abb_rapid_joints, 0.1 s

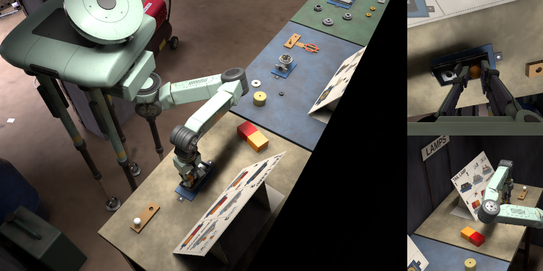R joints -25 104 69 124 66 99 -75, 503 -234 69, 0 0 -100, -48 -88 0, 23. Torso joints 569. Base. Camera 827 -793 1180, -25 55 -80, 93 37 -4
MoveAbsJ [-25.1,104.1,69.1,124.2,66.5,98.8,-74.7], vmax, fine, tool0;
g_MoveTo 23.2;
Set_torso [568.8];
Set_base [0.0,0.0,0.0];

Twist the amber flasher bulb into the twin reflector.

MoveAbsJ [-25.0,103.9,69.1,124.3,66.6,98.8,-73.6], vmax, fine, tool0;
g_MoveTo 21.9;
Set_base [-0.3,0.0,0.0];
